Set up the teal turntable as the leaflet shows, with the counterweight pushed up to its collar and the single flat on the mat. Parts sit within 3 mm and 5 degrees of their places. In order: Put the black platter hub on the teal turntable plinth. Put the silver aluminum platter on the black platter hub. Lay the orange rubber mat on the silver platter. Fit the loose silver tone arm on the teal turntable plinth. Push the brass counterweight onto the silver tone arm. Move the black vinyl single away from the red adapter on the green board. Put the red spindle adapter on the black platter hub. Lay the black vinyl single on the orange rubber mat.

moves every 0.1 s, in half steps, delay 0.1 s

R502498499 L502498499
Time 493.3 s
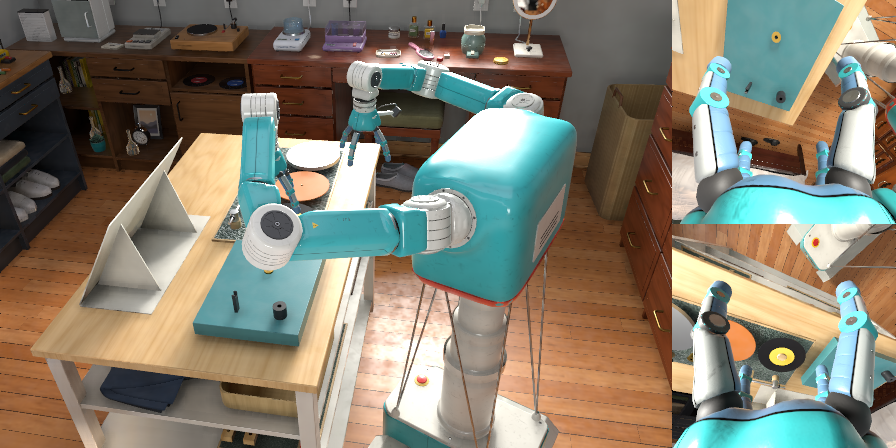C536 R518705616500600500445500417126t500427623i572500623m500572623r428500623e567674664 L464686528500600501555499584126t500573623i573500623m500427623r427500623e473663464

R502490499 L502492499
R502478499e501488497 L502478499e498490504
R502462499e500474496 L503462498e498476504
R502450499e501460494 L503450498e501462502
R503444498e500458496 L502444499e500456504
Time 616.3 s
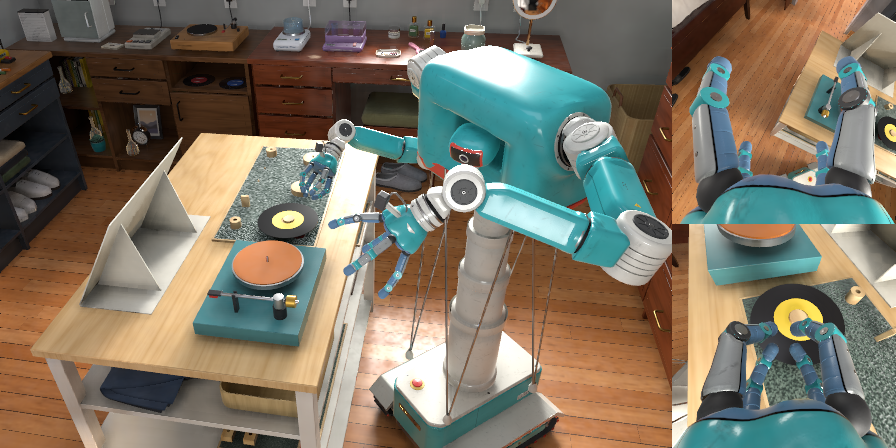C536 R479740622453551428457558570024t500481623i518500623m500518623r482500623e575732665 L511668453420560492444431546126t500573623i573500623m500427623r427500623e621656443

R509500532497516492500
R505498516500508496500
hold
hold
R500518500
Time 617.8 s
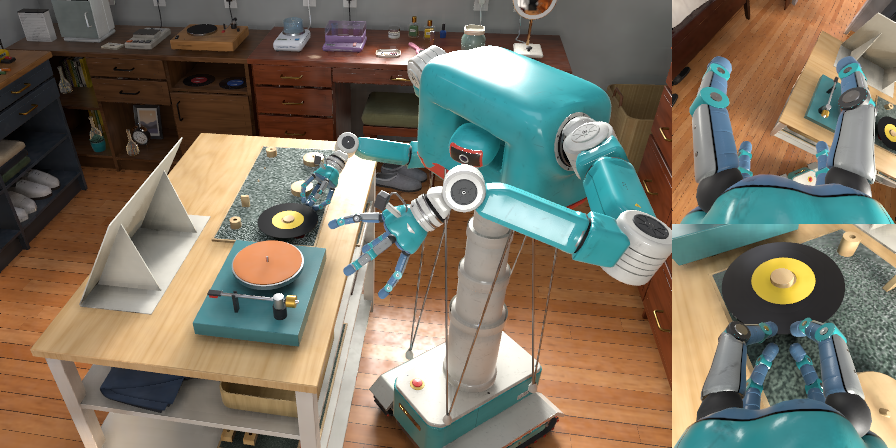C536 R478753625448553433468560573024t500481623i518500623m500518623r482500623e577732661 L511668453420560492444431546126t500573623i573500623m500427623r427500623e621656443

R487496484
R492498488
R495496492
hold
hold
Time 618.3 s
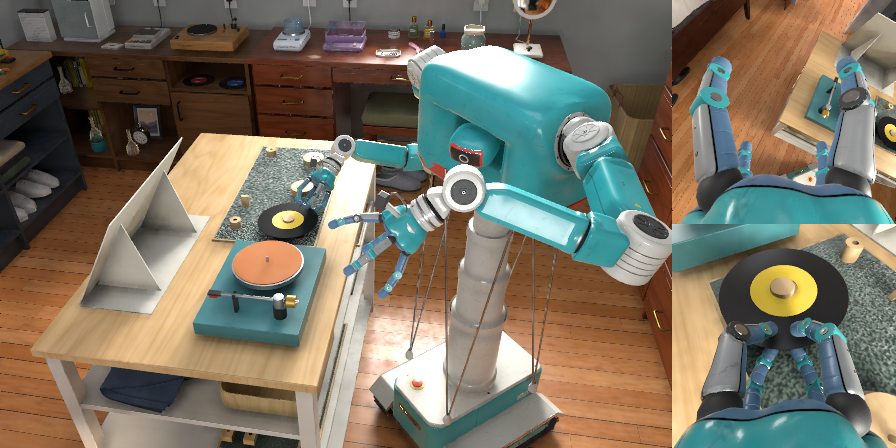C536 R475753622448553433468560573024t500481623i518500623m500518623r482500623e575733660 L511668453420560492444431546126t500573623i573500623m500427623r427500623e621656443

hold
R499498498
R500496496
R500496496
hold
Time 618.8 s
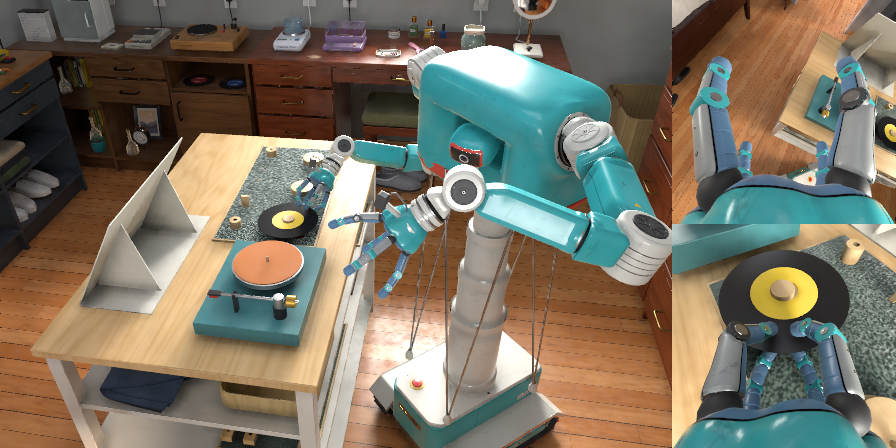C536 R475753621448553433468560573024t500481623i518500623m500518623r482500623e574733659 L511668453420560492444431546126t500573623i573500623m500427623r427500623e621656443

hold
hold
Rt500504500i495500500m500496500r505500500
hold
Rt500504500i495500500m500495500r505500500
Rt500504500i495500500m500495500r506500500
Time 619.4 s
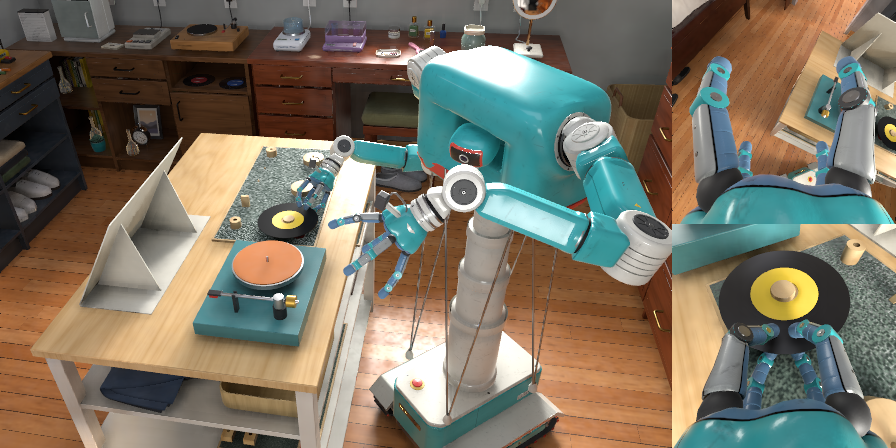C536 R475753621448553433468560573017t500485623i514500623m500515623r486500623e574733659 L511668453420560492444431546126t500573623i573500623m500427623r427500623e621656443

Rt500504500i495500500m500495500r506500500
Rt500504500i494500500m500495500r506500500
Rt500504500i499500499m500499500r503500499
Rt500504500r501500499
Rt500505500m500500499
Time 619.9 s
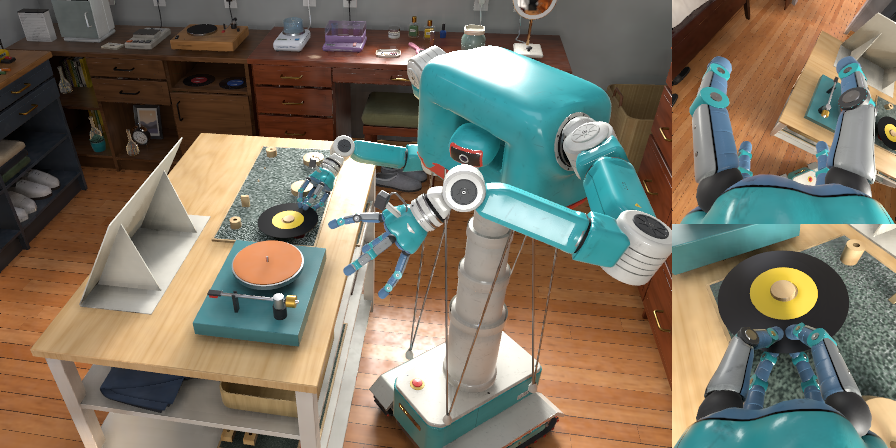C536 R475753621448553433468560573009t500491623i512500623m500512624r489500624e574733659 L511668453420560492444431546126t500573623i573500623m500427623r427500623e621656443

Rt500504497i490500495m500490495r511500494
Rt500512491i478500487m500477486r525500485
Rt500520484i469500477m500467475r534500473
R501496502497500502500t500520485i467500474m500467474r535500471
R502492503492500505500
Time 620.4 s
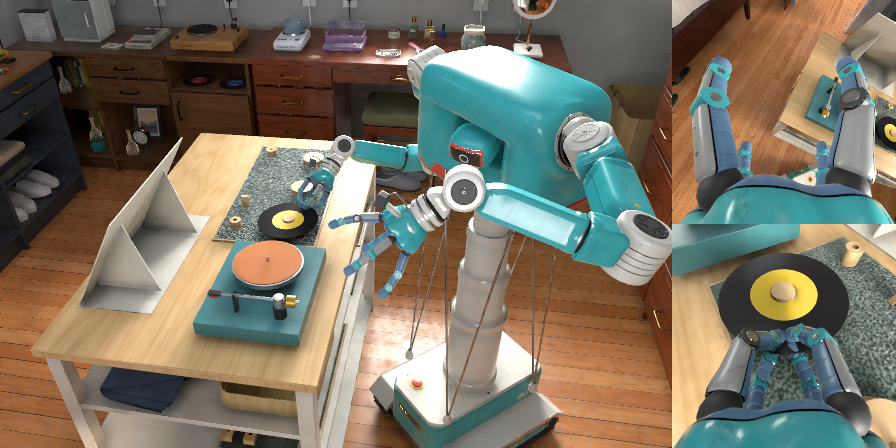C536 R475752621447551432467561572003t500494621i509500622m500510623r491500623e575733659 L511668453420560492444431546126t500573623i573500623m500427623r427500623e621656443

R502490503486500511500t500518487
R504486502483500514500
R504482502479500516500m500470475r532500472
R504476502474500519500
R502472503472500523500
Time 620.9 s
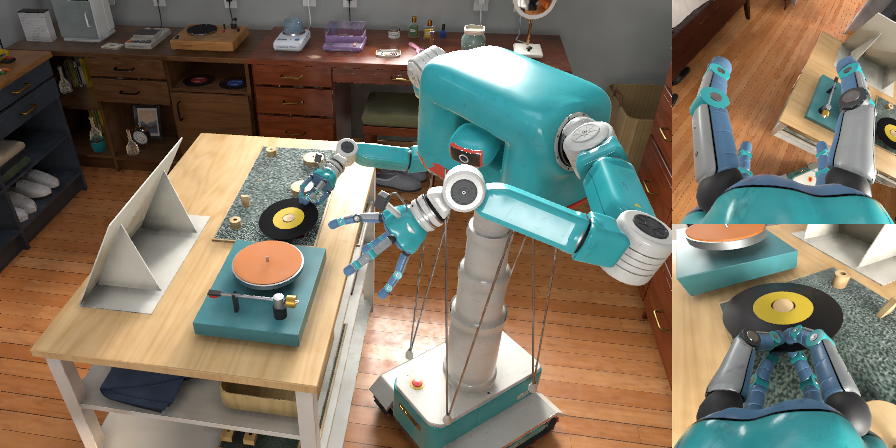C536 R475748621441530425458568560000t500494621i507500622m500507622r493500622e579733657 L511668453420560492444431546126t500573623i573500623m500427623r427500623e621656443

R502464503472500523500m500472477r530500474
R503464512477500520500
R506472527486500511500
R508478545490500507500
R510478560492500505500
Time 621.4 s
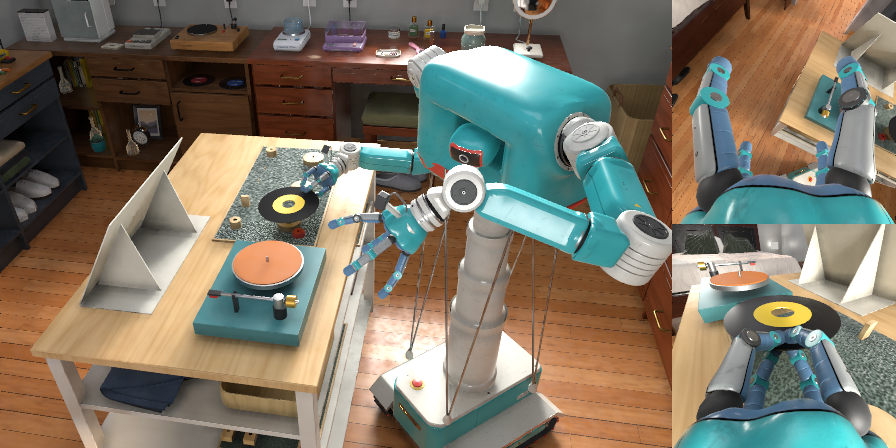C536 R476740628438506422448571547000t500494621i507500622m500507622r494500622e580733657 L511668453420560492444431546126t500573623i573500623m500427623r427500623e621656443

R511480572
R513488582
R515496590502500499500
R517498592t500517488i470500473m500473478r530500475
R517500585503500498500
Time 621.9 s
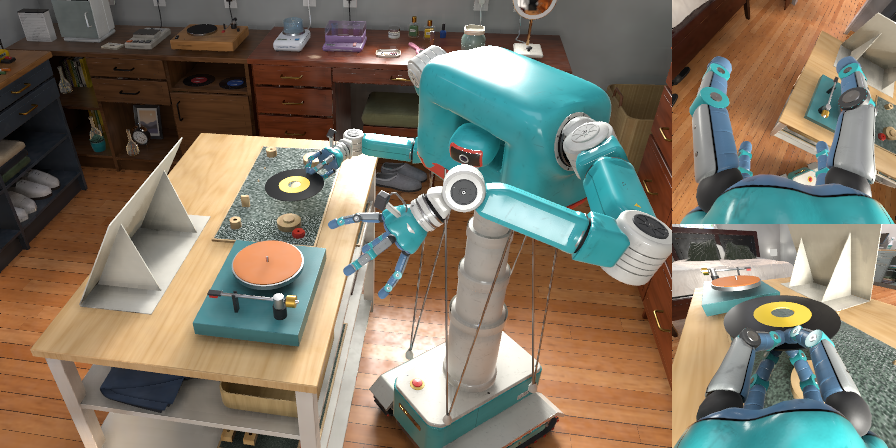C536 R480738652438506422448571547000t500494621i507500622m500507622r494500622e581729668 L511668453420560492444431546126t500573623i573500623m500427623r427500623e621656443

R513504572505500497500
R510506560507500496500
R508506549507500496500
R508504538505500497500
R507504529504500495500
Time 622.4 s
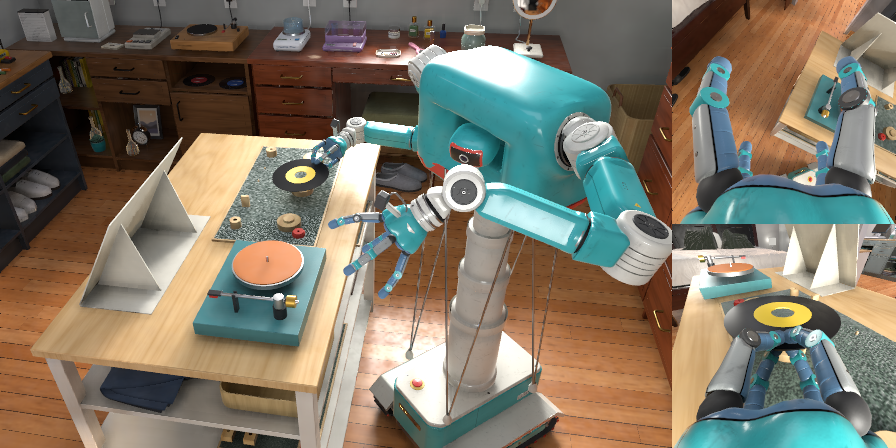C536 R482740665438512422450570550000t500494621i507500622m500507622r494500622e581726677 L511668453420560492444431546126t500573623i573500623m500427623r427500623e621656443

R503502519
R501500509
Ri469499472
hold
hold
R499508498502500499500
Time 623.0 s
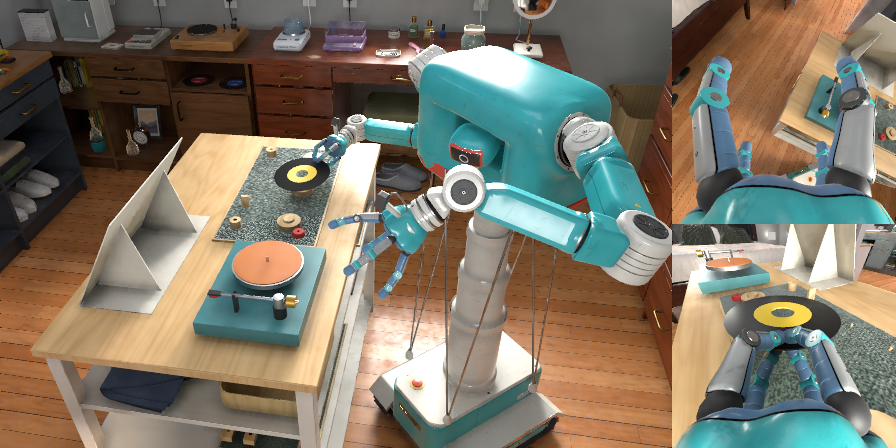C536 R483741667439514422451571551000t500494621i507500622m500507622r494500622e580725679 L511668453420560492444431546126t500573623i573500623m500427623r427500623e621656443

R499520498505500497500
R499524498507500496500
R499524498507500496500
R499518498i469499471r530499475
R499512498503500498500
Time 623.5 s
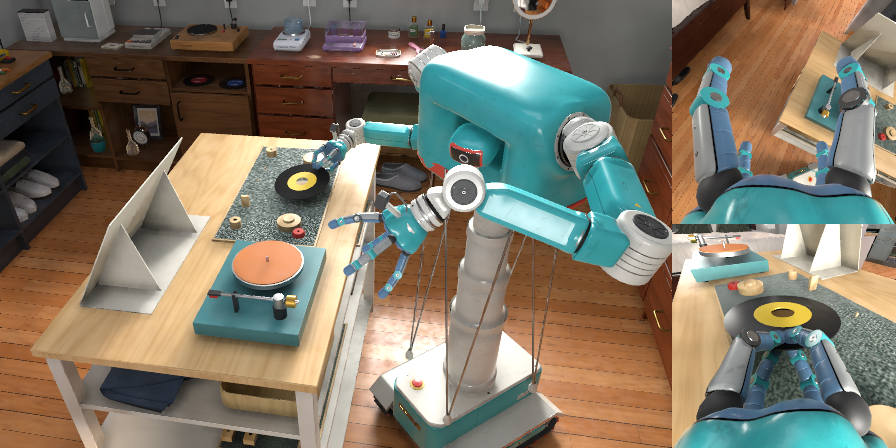C536 R482748667439520423453570555000t500494621i507500622m500507622r494500622e580726679 L511668453420560492444431546126t500573623i573500623m500427623r427500623e621656443

hold
R500500500
hold
Ri468499470m500473479r530499476
Rt500513492i474499479m500479485r524499483
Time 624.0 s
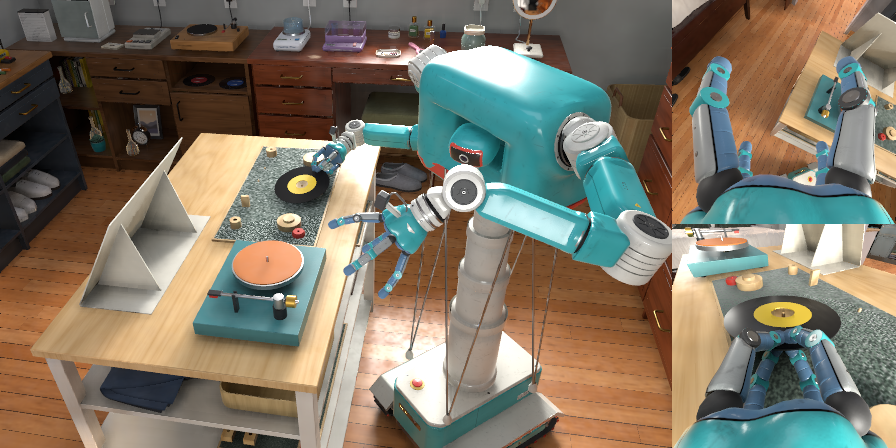C536 R482749667439521423454569555000t500494621i507500622m500507622r494500622e579726679 L511668453420560492444431546126t500573623i573500623m500427623r427500623e621656443

R501496502506500494500t500505497i490500494m500492495r509500495
R501498502512502490500t500499500i501500500m500501500r499500500
R502502499516500487500t500498500i502500500m500502500r498500500
R501506497517500486500t500497500i503500500m500503500r497500500e502494511
R500508500519500485500t500496499i504500499m500503499r497500499
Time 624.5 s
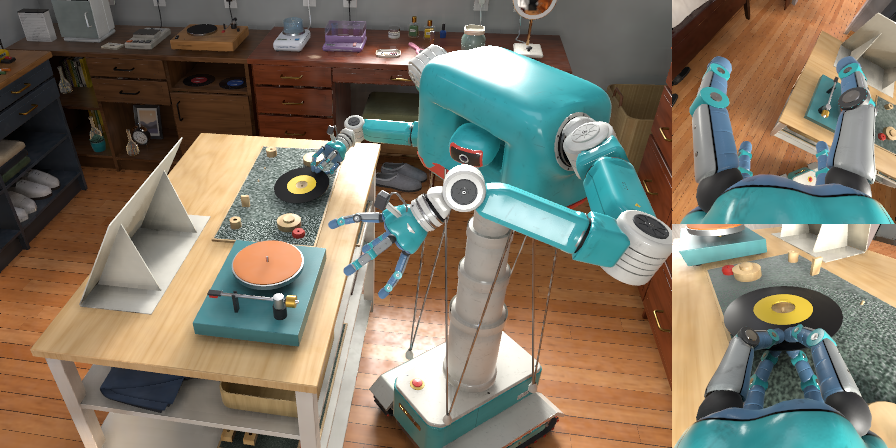C536 R482750667442534426460567563006t500491621i509500622m500510622r490500623e581724681 L511668453420560492444431546126t500573623i573500623m500427623r427500623e621656443

R500508500521500484500t500491501i509500500m500508500r490500499
R500508500519500485500t500490502i510500501m500510501r490500500
R500504500516500487500t500494502i506500501m500507501r493500501
R502500503511500491500m500503501
R507498507
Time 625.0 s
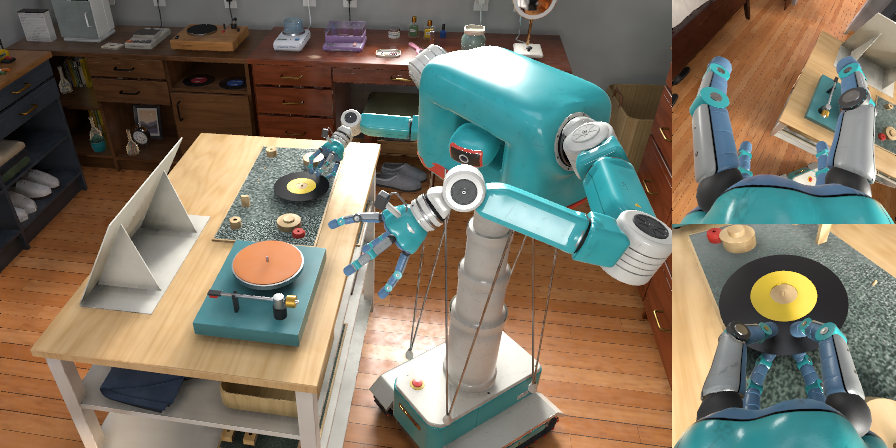C536 R482753667447552433468561573024t500481623i518500623m500519623r481500623e581721686 L511668453420560492444431546126t500573623i573500623m500427623r427500623e621656443

R510498512
R514496517
R517494520
R519490521
R517480520
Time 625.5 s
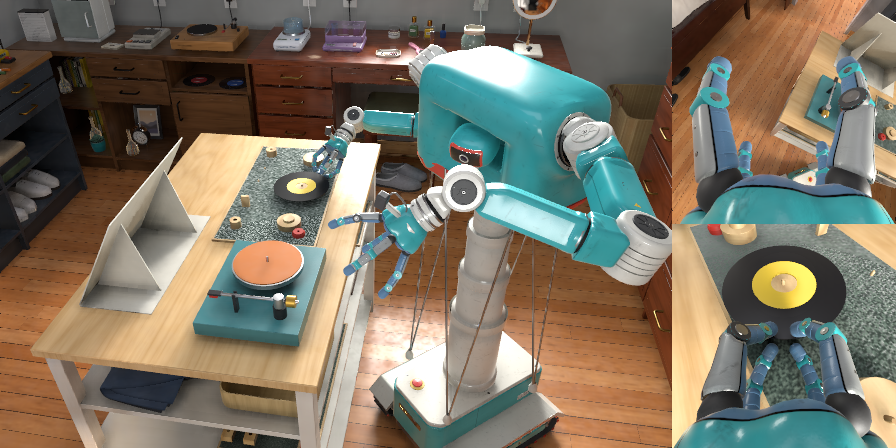C536 R486752672447553433468561573024t500481623i518500623m500519623r481500623e583719687 L511668453420560492444431546126t500573623i573500623m500427623r427500623e621656443

R513468516
R510460512
R508458509
R505470504
hold
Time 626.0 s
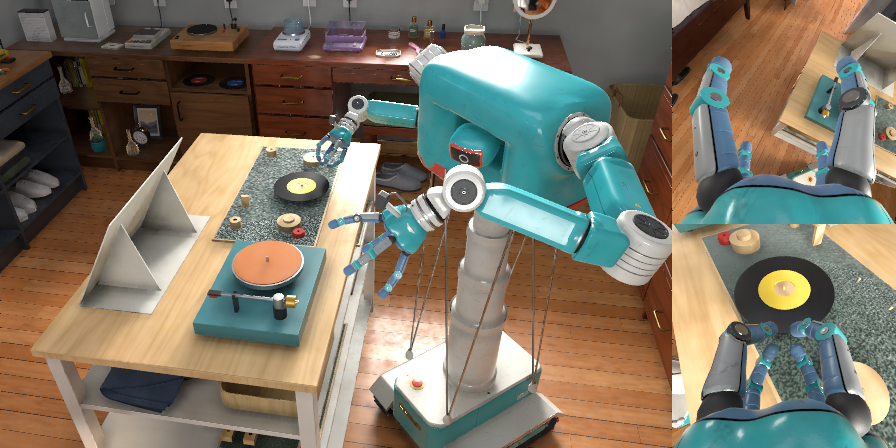C536 R489744674447553433468560573024t500481623i518500623m500519623r481500623e586716691 L511668453420560492444431546126t500573623i573500623m500427623r427500623e621656443

hold
hold
R500476500507496503500t500491500i509500501m500509500r492500500
R499454498514492507500t500483500i518500501m500517500r483500500
R500442493522484512500t500483500i518500500m500518500r483500500
R498440482529478515500t500489500
